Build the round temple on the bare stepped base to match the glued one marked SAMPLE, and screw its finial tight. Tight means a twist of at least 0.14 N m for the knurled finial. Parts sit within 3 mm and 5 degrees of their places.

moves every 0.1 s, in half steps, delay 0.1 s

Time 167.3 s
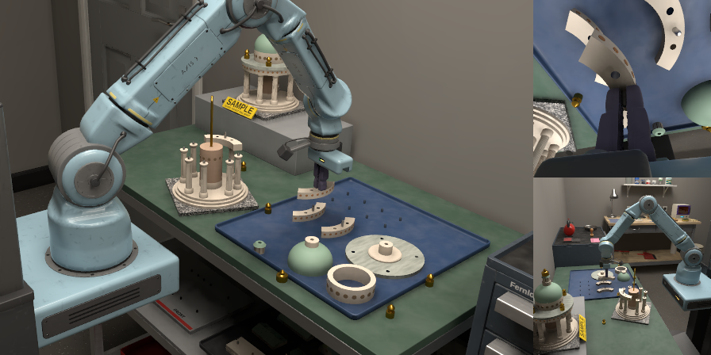C525 R532657587500600500550500413004e485546552

R379454532500552500500
R378460533500554500500
R378464530499554503500
R379466527499554503500
R377466528500556500500
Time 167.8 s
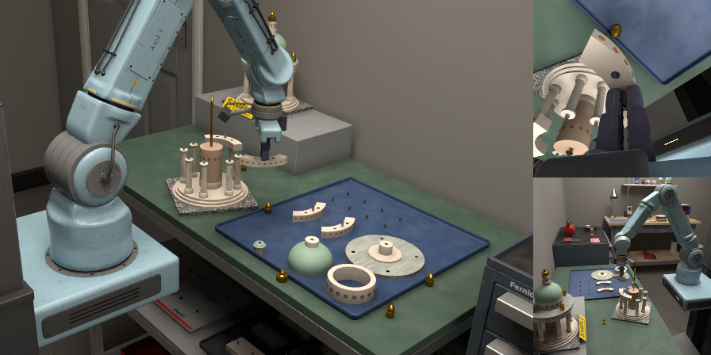C525 R500645596499600500503500400004e460534555

R380464529500554500500
R390466526501550502500
R406490518501544502500
R422516513500536500500
R458536508498520501500
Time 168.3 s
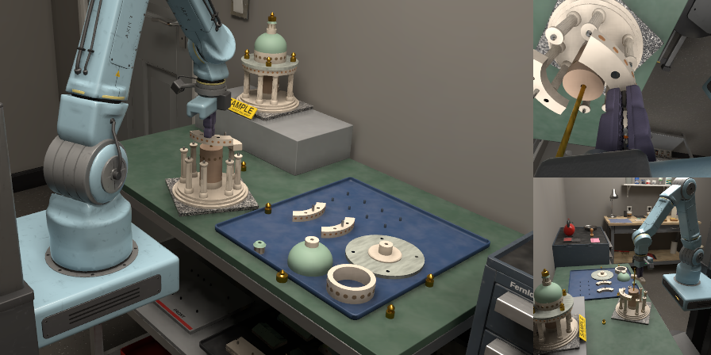C525 R471639602500600501458501409004e443529554

R486540504500508500500
R500526500
hold
hold
hold
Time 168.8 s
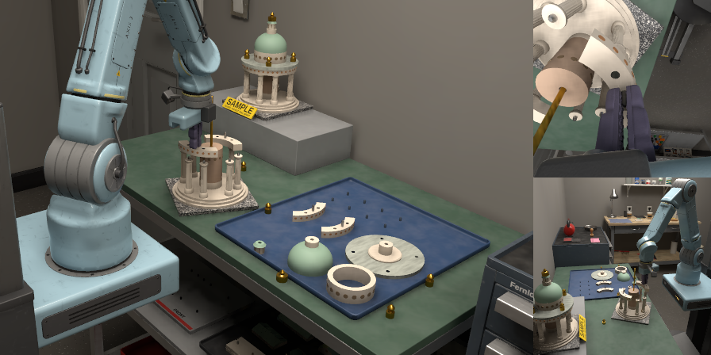C525 R468646603500600501452500412004e443531558

hold
R500504500501500502500
R500510500
R502512499
R500512500
R501512502
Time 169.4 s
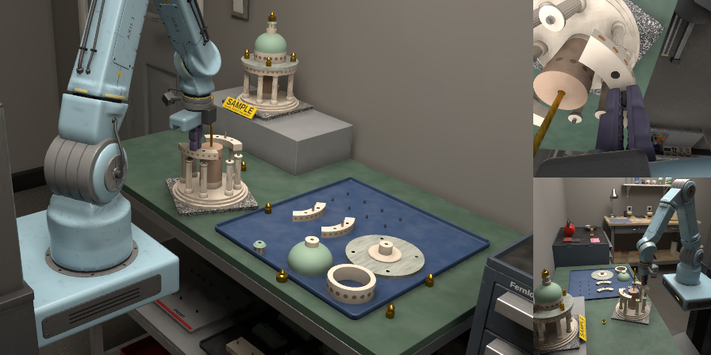C525 R468648603499600501452501412004e445532560

R501512502e512506505
R500510500e512504505
R501508497e506504506
R499506498
hold
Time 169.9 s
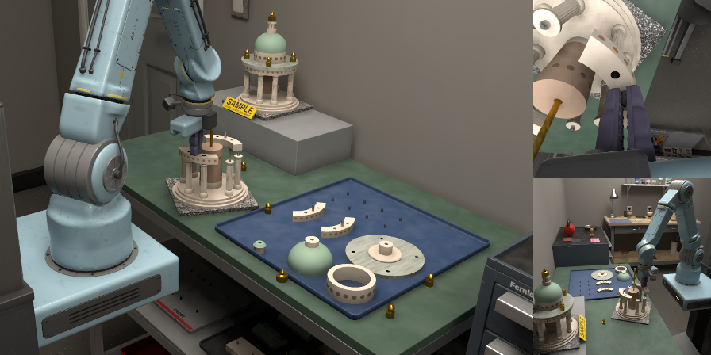C525 R468651603499600501452501412004e446533561

hold
hold
R500500500500500500514
R500500500500500500509
hold
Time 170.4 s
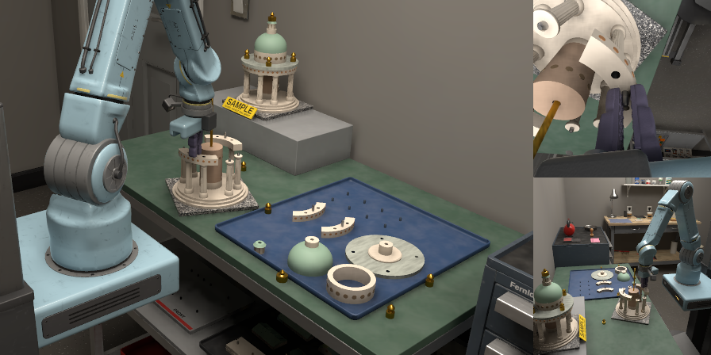C525 R468651603499600501452501412015e446533561

hold
R501490502
R503472505
R508456493500498500500
R513448467500492500500
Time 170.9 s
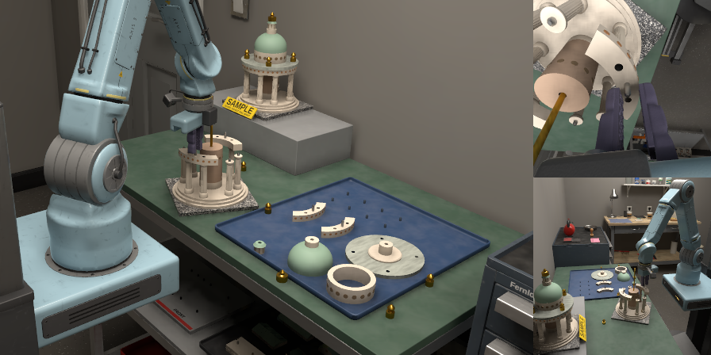C525 R469644602499600501454500411015e445531557

R530468448500484500504
R553512441500474500500
R580540455498470501500
R598544482500470500500
R603540505500472500500
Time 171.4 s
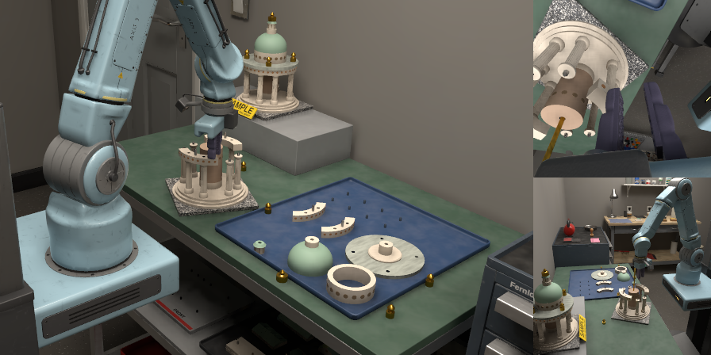C525 R488649591499600501476501403019e454531553

R606540510499472498500
R608540510499472498500
R608542513500474500503
R608544513500474500500
R609542512501472497497
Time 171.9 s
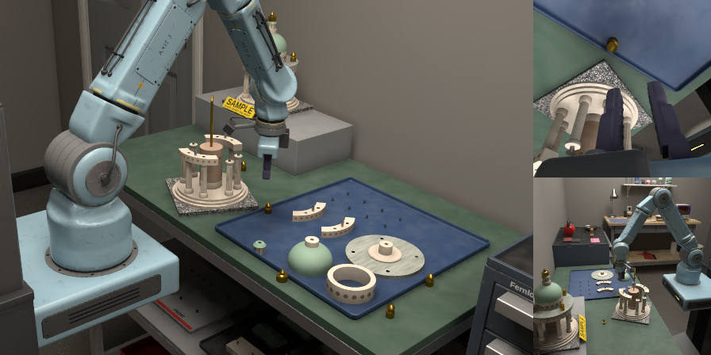C525 R514659594498600500499500400022e477544559

R606540510501474497500
R593538508500478500500
R569538506500482500500
R538538501
R512530500
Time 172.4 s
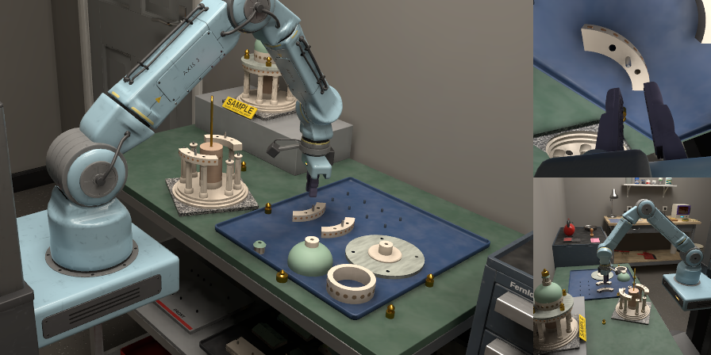C525 R535669595498600500518500402019e493558561

hold
R500502500
hold
hold
R501514502
R501530502
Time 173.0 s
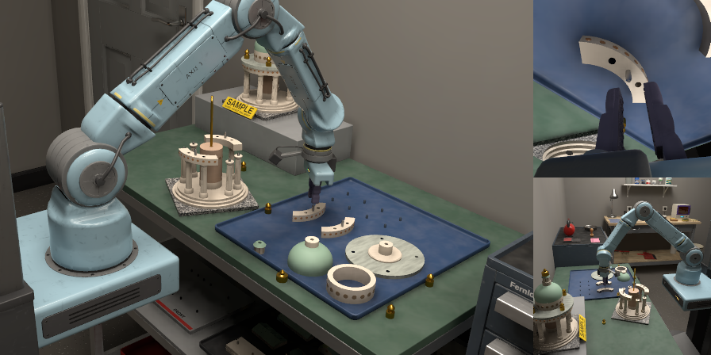C525 R535671595499600500518500402019e494560561

R502534499
R502528496500498500493
R503516494
hold
R501498497
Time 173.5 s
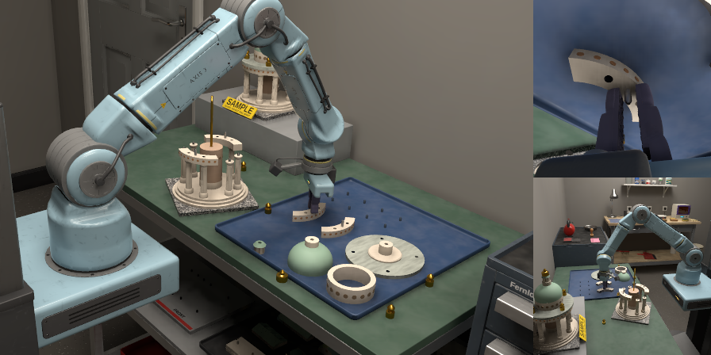C525 R536678594499600500518500402012e497563563

R499500498500502500488
R500500500
hold
hold
hold
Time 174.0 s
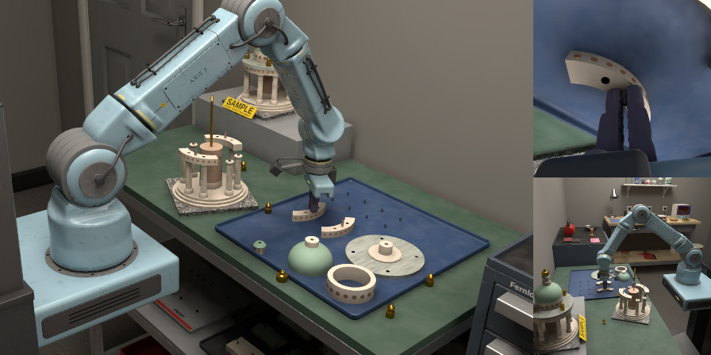C525 R536678594499600500518500402005e496563563

hold
R501482497
R499462498502498499500
R476442507502492499500
R449434516500488500500
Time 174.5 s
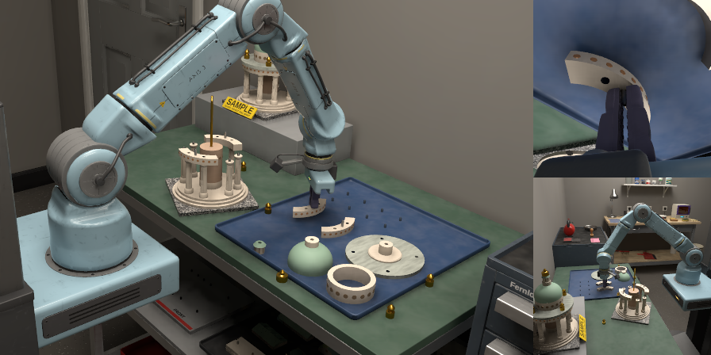C525 R535673593499600500519501402004e493558560

R425432526498484501500
R414436527498480501500e439446492
R408436529500478500500
R406436530500478500500
R403438529500478500500
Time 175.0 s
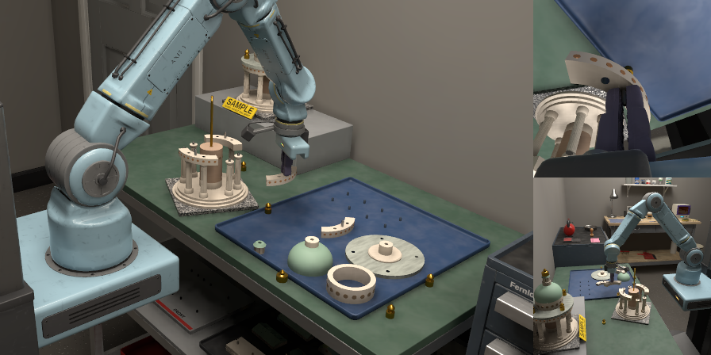C525 R514655601500600500535500406004e475543558

R408446529498480501500
R414448527498480501500
R429460525501484502500
R455488517501490502500
R479516508500494500500
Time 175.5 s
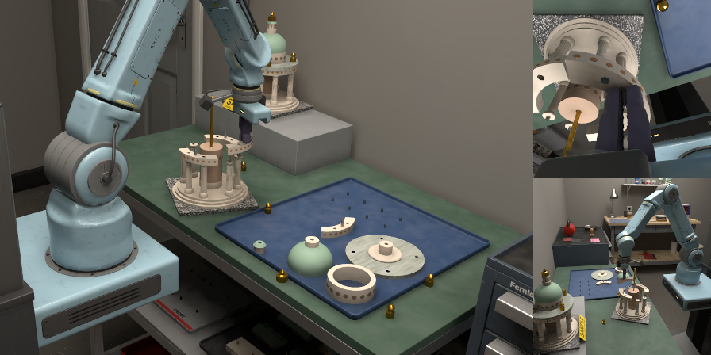C525 R492642609499600500551500414004e462536557

R495520503
hold
hold
hold
hold
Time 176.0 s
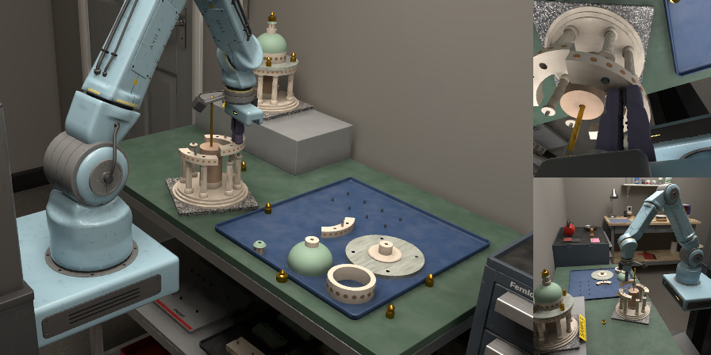C525 R490644609499600500552500415004e463536558

R500504500
R501508502
R501512502501500502500
R500510500
R498510501
R497508502
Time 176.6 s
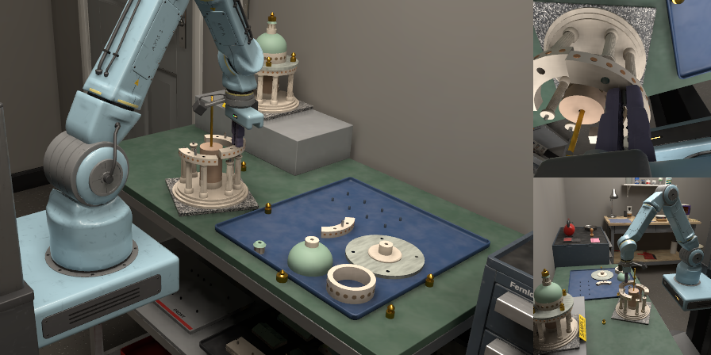C525 R490647609499600500552501415004e464538559

R497508502
R496508500
R497510502
R499510503
R501512502
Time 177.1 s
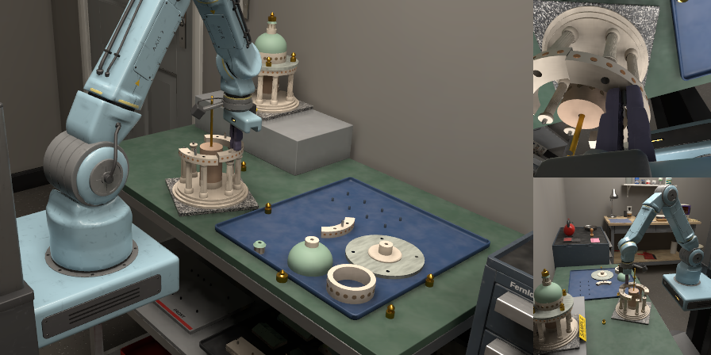C525 R489649610499600500552501415004e465539561

R501510502
hold
hold
R500500500
hold
hold
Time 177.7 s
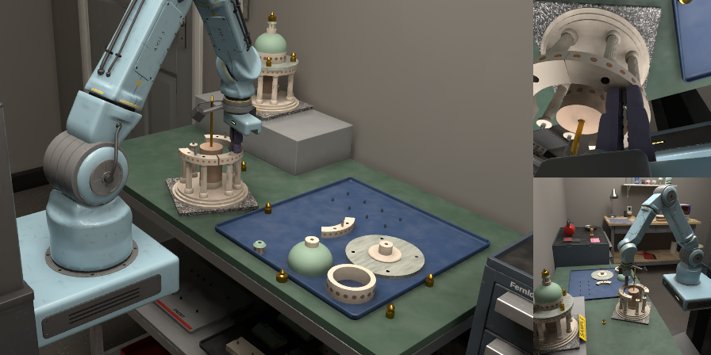C525 R490650610499600500552501415004e465539561

hold
R500500500500500500514
R500500500500500500509
hold
hold
R501494502
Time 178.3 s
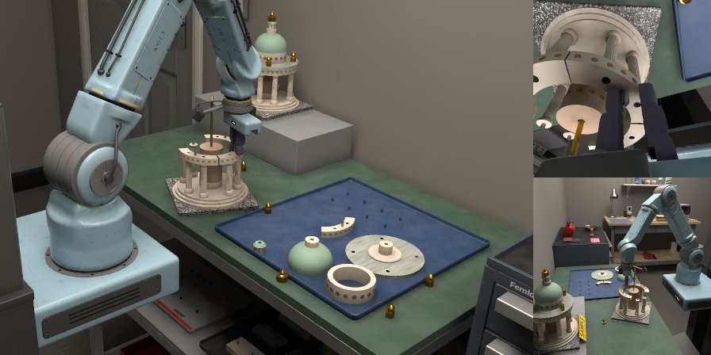C525 R490650610499600500552501415015e465539561

R499476503
R499448503
R501414502
R513406495500494500500
R547444473500478500500
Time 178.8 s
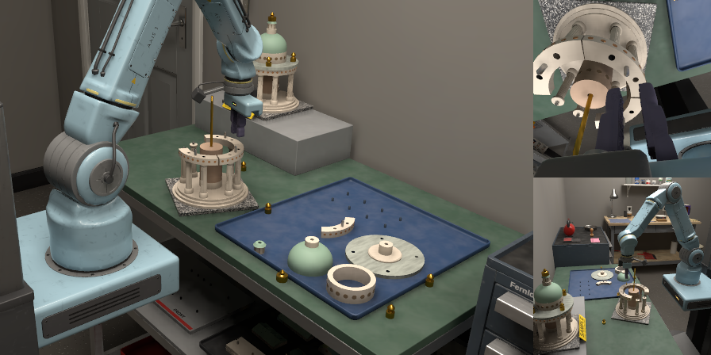C525 R491634610499600500554501416015e459533554

R581498452500464500504
R600538446498458501500
R599556447500458500500
R594562447500458500500
R594564442499456498500
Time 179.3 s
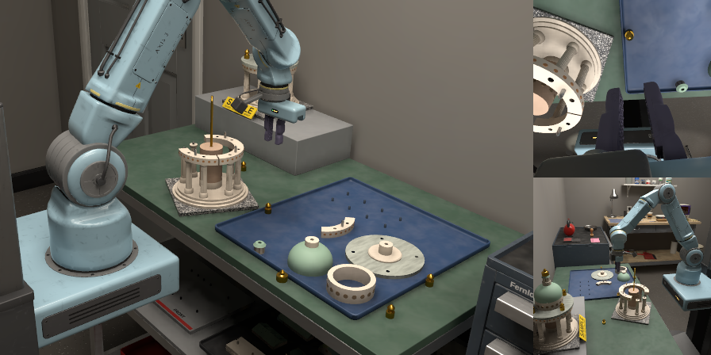C525 R515642596499600499581501441019e475539549

R591562446499458498500
R598562445500456500500
R602564445502456499500
R599562447502460499500
R585560455499464498500
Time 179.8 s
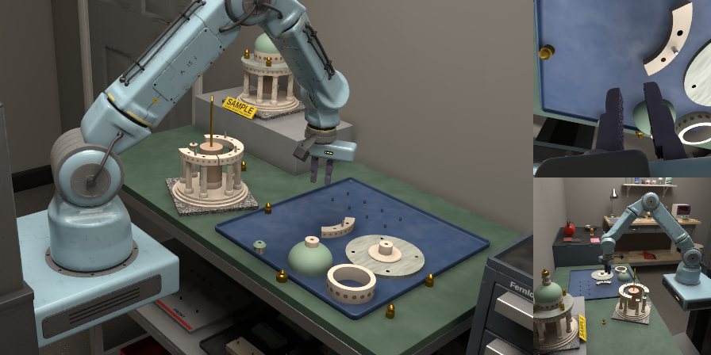C525 R540659581499600499597501477019e496552542

R566556466499472498500
R537550480502482499500
R514538492
R501520497
R500506500499500498500
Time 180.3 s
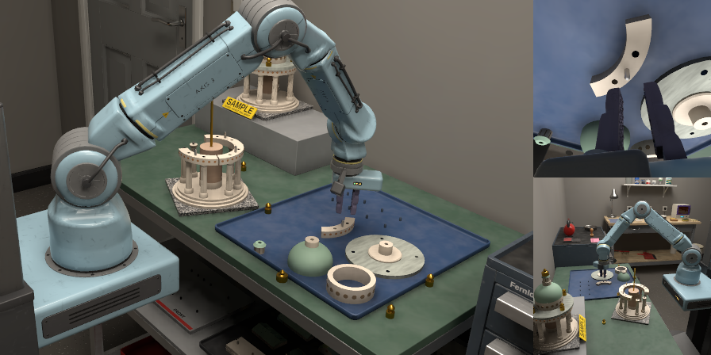C525 R549671575500600500600500492019e505561540

hold
hold
R499516503
R499532503
R500538500
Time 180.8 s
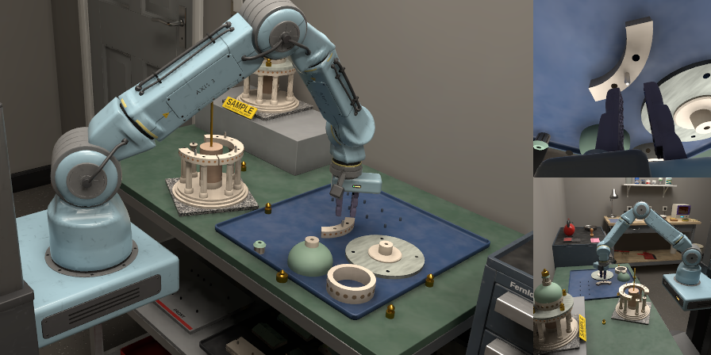C525 R549674576500600499600500492019e506563541

R500530500500500500493
R502518499
R504506500
R503500498
hold
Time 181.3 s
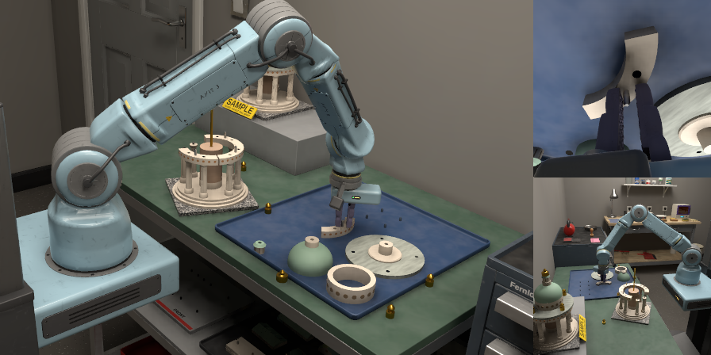C525 R550678575500600499600500492012e508566542

R500500500500500500488
hold
R500500500
hold
hold
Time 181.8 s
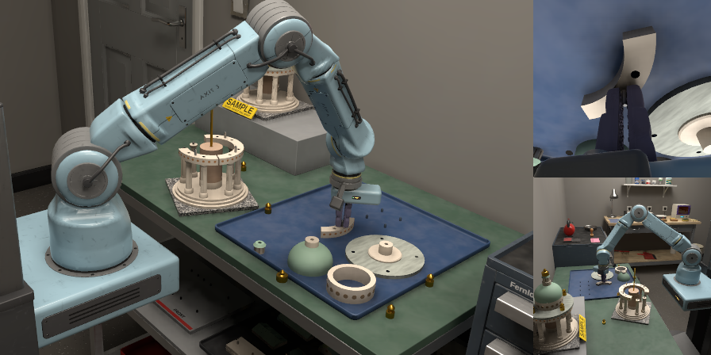C525 R550678575500600499600500492005e508566542

hold
R500476500
R500448500
R497416499
R492396502500502500500
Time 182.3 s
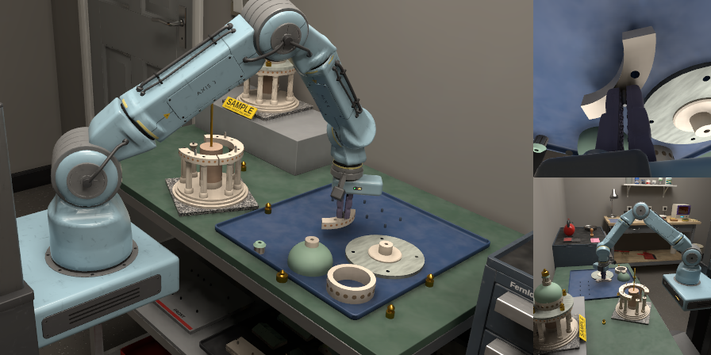C525 R550668575500600499600500492005e504560540

R474388506500516500500
R452396510500532500500
R422432513500550500500e428438500
R398466516499566503500
R388482519499572503500
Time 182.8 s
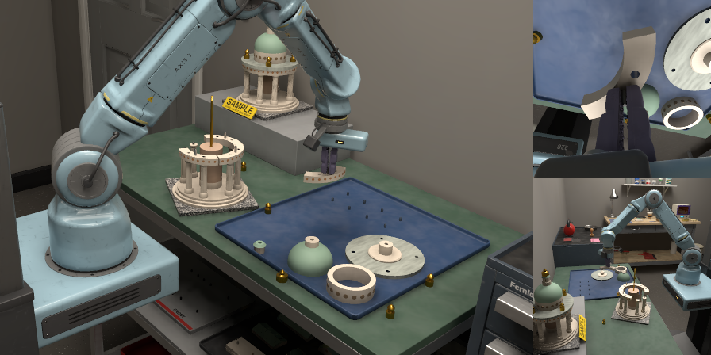C525 R534646578500600499590500457005e485543539

R392486522500572500500
R391488520500574500500
R392488517500574500500
R388486519501574502500
R388484522501574502500
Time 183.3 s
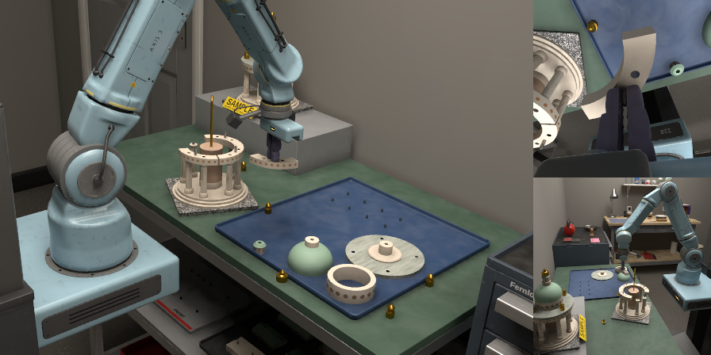C525 R501642585500600500536500407005e464532544

R389486524498574501500
R391492525498572501500
R393494523501572502500
R396492520501570502500
R401488526500572500500
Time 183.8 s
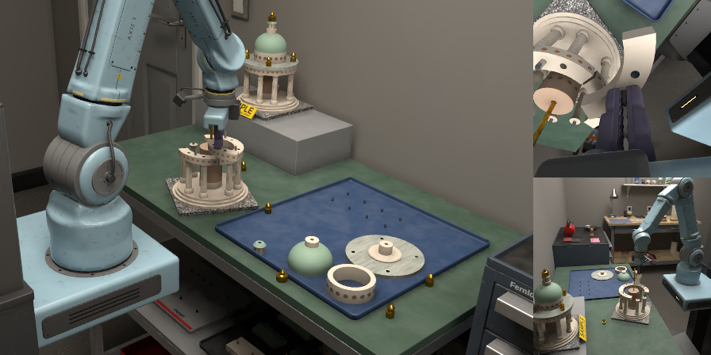C525 R475639591499600500476500403005e446527546

R413484542500574500500
R438484564501574502500
R462488585501572502500
R481490602500572500500
R490490606500568500500
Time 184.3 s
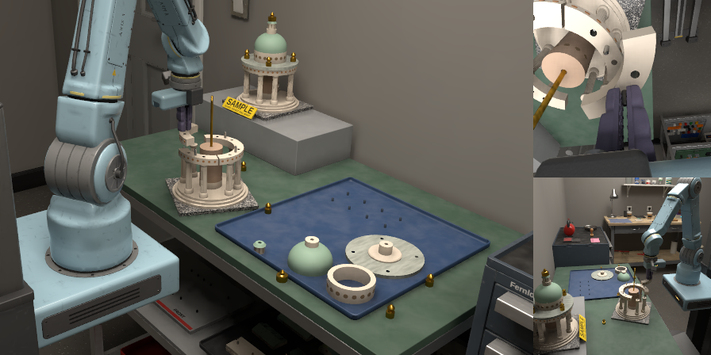C525 R461636609500600500420500440005e439529554

R497506593500560500500
R499528570502546499500
R502540538502526499500
R502542515
R502528503501502502500
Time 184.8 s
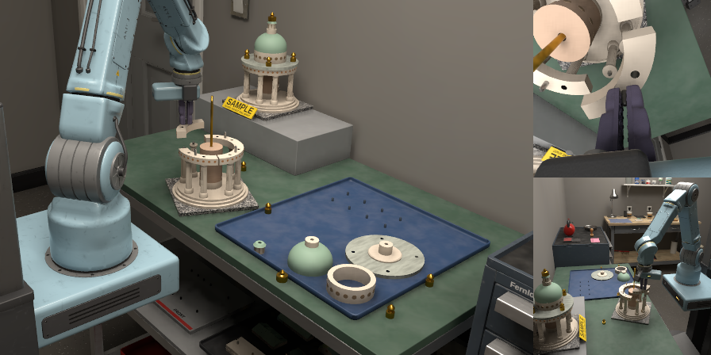C525 R461642625500600500404500472005e439536569

hold
hold
hold
hold
R500504500
R499508503
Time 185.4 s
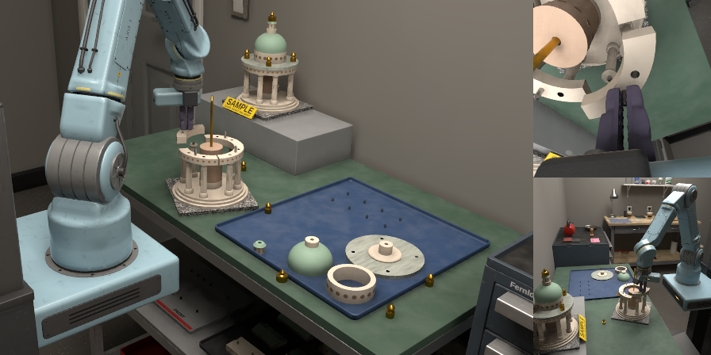C525 R461644625500600501404500472005e440536570

R499510503500502500500
R501510502
R503512501
R503512501
R503510498
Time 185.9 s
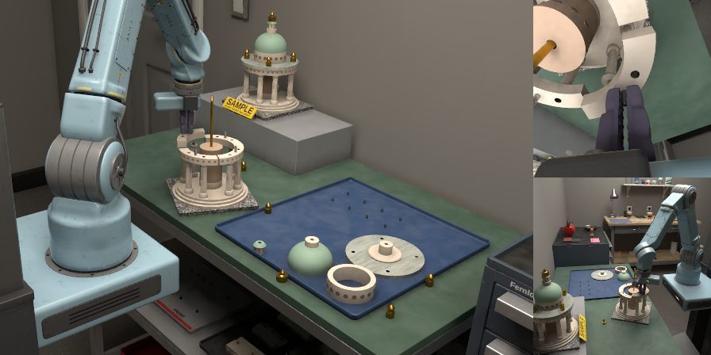C525 R461647626500600501404500473005e440538572

R505508497
R505510497
R502510499
R500510500
R500510500
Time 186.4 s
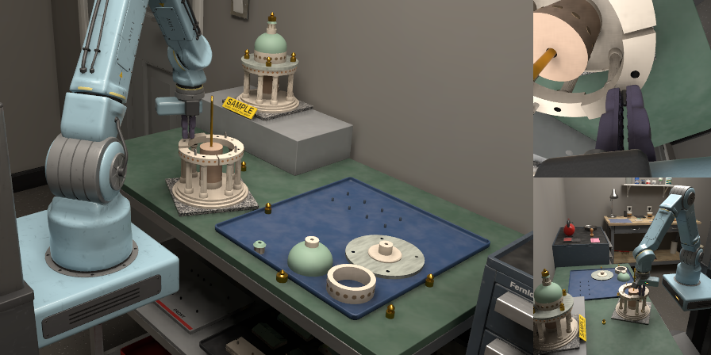C525 R462650625500600501404500473005e441539574

R500508500
R500504500
R500500500
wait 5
R500500500500500500514
R500500500500500500509
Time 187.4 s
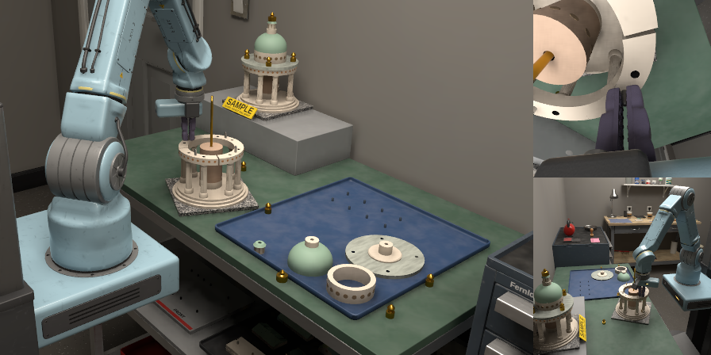C525 R462650625500600501404500473007e441539574

hold
hold
R502492499
R503474501
R503454494502498499500
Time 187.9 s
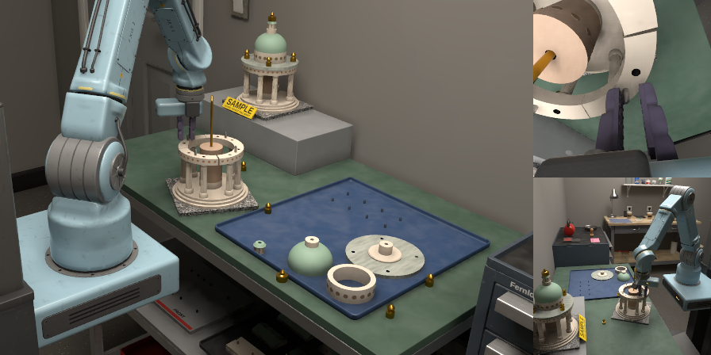C525 R462648625500600501404500473015e441538573

R499442470504494500500
R498450441506488503503
R499482408509482504500
R509512393512480505504
R523522398513480506500
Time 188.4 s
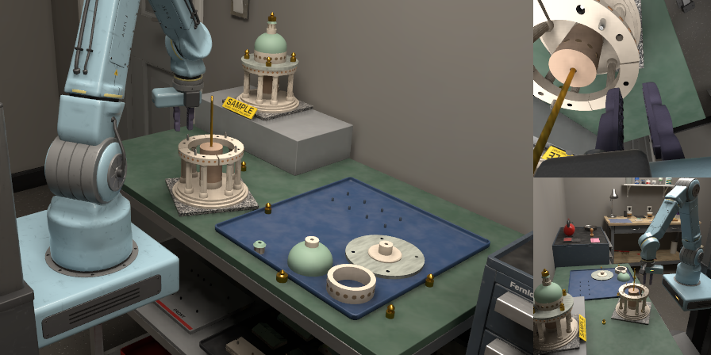C525 R462641607497600508408501461021e441529554

R538524415511480507500
R555526435510480508500
R568524453510480506500
R582522461510480506505
R593518464509480507500
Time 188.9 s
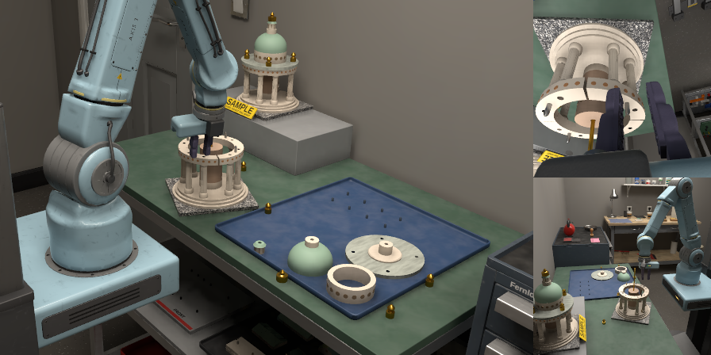C525 R477647590489598517417500445026e454529546

R601516466510480508500
R604518464510480508500
R610520463510478508504
R616524464511478510500e599546472
R616524464511478510500e600552469
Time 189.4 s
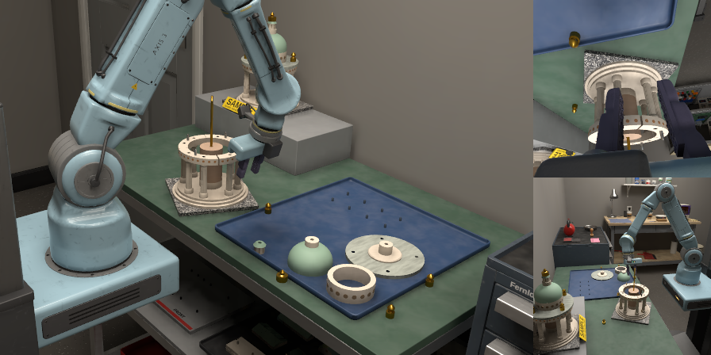C525 R506652579476594523429500429030e479538540

R609522461508480509500e589554471
R606520463508480509505e582558473
R610520463509478511500
R612520462509478511500
R610522463507480512500
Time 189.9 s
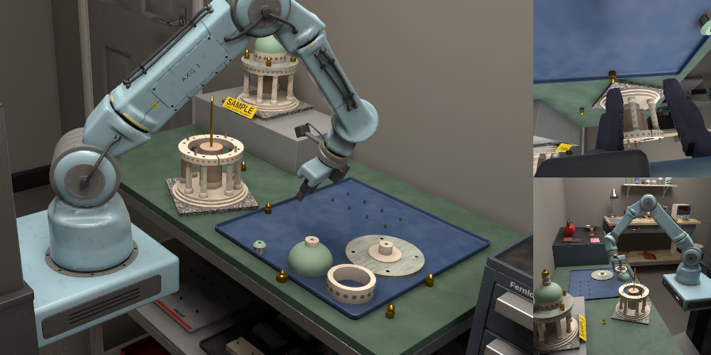C525 R539658567461589525447500415035e502556532

R605522466506480510504
R598522465506480510500
R589520466506482510500
R579522469505484509500
R570522473502486508500
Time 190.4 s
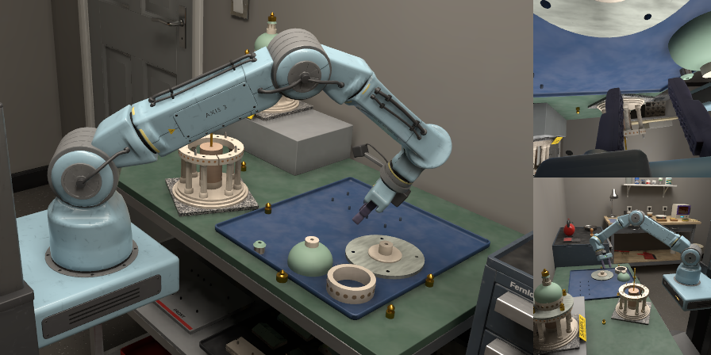C525 R562663558449583522461500408039e519581528

R557522478501490506500
R537530488502494503505
R516534495501496502500
R504522500
R501506502500500500497
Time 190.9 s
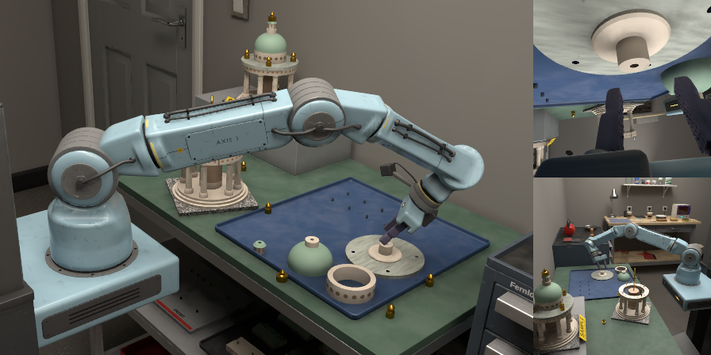C525 R571670554445581519467500406044e525598528

hold
hold
hold
hold
R500516500
R502532499
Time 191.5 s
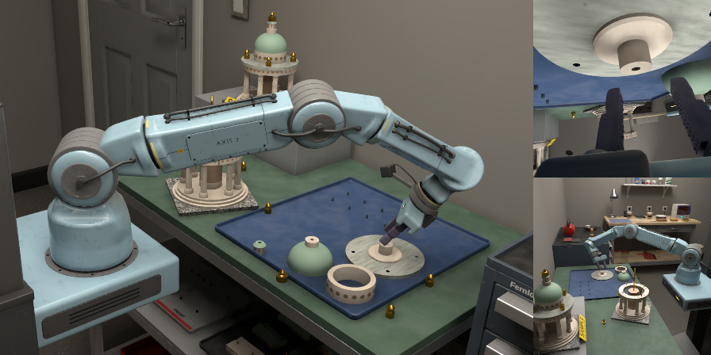C525 R571671554445581520466500406041e525598528

R504538500
R502532499500500500491
R501518497
R497506495
hold
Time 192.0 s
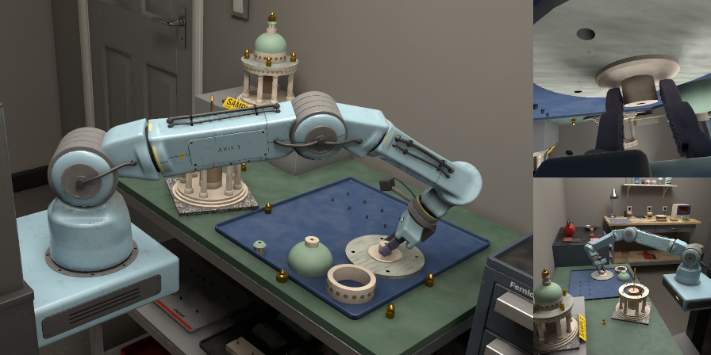C525 R571677554445581520466500406032e526603528

hold
hold
R500500500500500500468
hold
hold
hold
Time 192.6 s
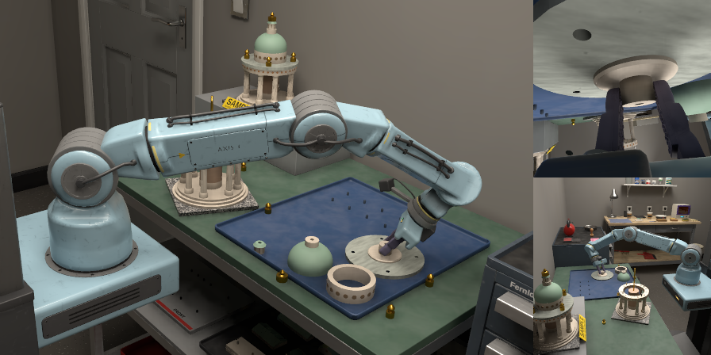C525 R571677554445581520466500406027e526602528

hold
hold
hold
hold
R501478502
R496456505
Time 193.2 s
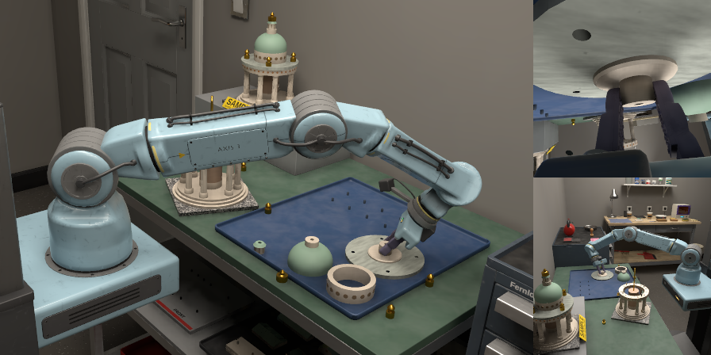C525 R571677554445581520466500406026e526602528

R473440521499504498500
R446436539500508500500
R429430553500508500500
R421430556500510500500
R412430559500510500500e445398509
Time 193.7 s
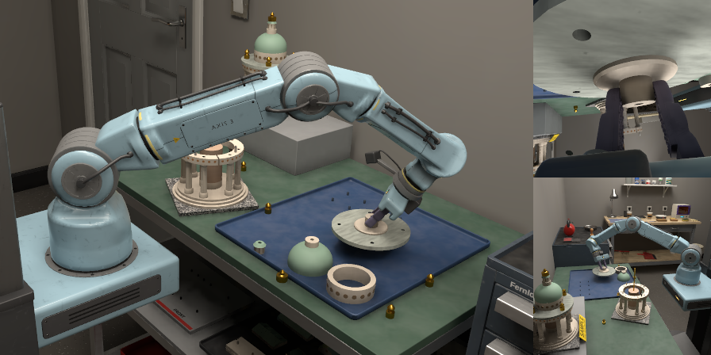C525 R559661563447582523461500408026e517577530

R409434558499510503500
R413434558499510503500
R414430560500510500500
R415428557500510500500
R417430556501512502500
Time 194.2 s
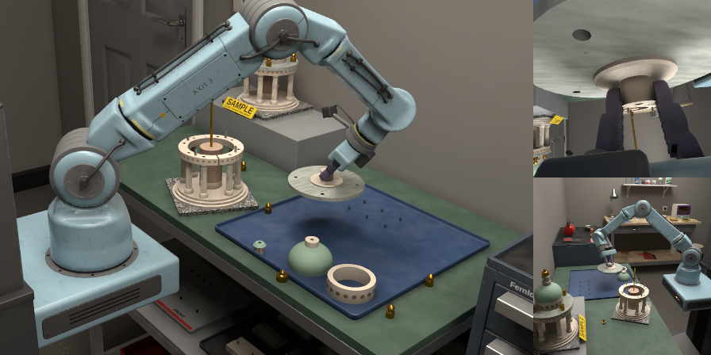C525 R533641581450582528451500413026e499554535

R415430557501510502500
R412426559500510500500
R410426560500510500500
R412430559500510500500
R413430558500510500500
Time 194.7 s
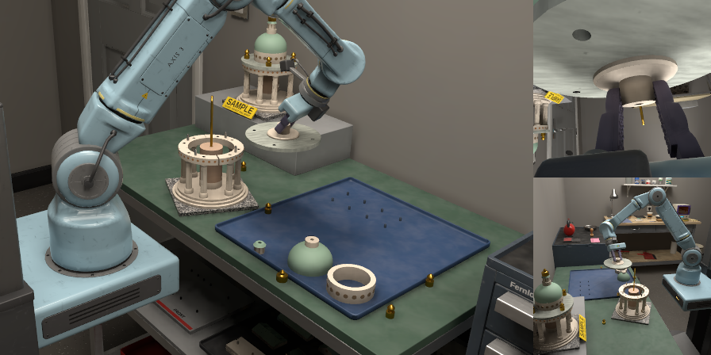C525 R512624595453582533443500418026e478538538

R411428557501510502500
R416428554501510502500
R420428554500510500500
R421436556500510500500
R423452555501510502500
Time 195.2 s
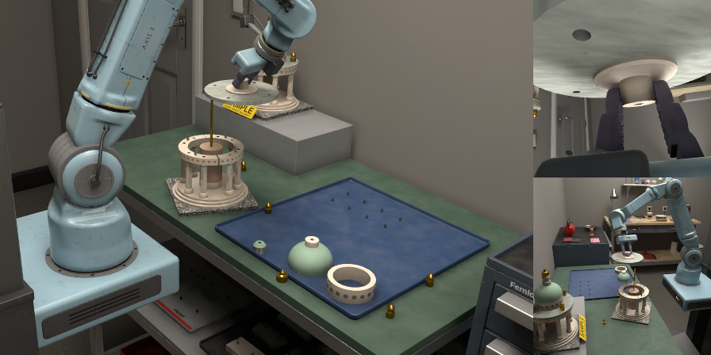C525 R489605611456582537435500424026e459529539

R438496544501508502500
R456538528500506500500
R478554513
R495548503e522508510
R503526498
